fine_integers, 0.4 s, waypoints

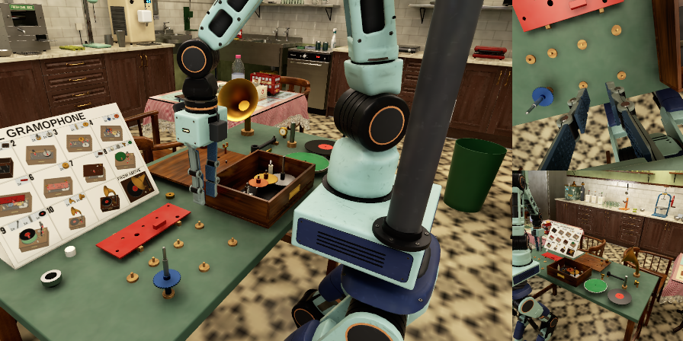R 317 150 169, 0 -1 -100, 0 -100 1, 30. Base. Camera -115 661 530, 46 -78 -42, -85 -52 3
31719,14954,16883,31277,-12,8,2977,0,0,0

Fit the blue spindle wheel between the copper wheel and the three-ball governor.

30276,26323,17029,31381,-10,-17,2977,-3,5,1
